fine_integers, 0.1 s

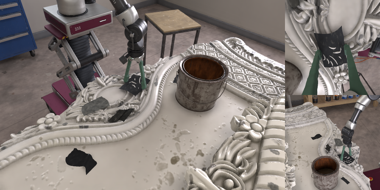R 594 -27 757, -1 -1 -100, -95 -31 1, 81. Camera 1153 -535 1370, -52 52 -67, 69 73 3
59351,-2701,75700,25278,-18445,-34,8125

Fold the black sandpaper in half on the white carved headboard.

59360,-2747,75053,25361,-18467,30,8038
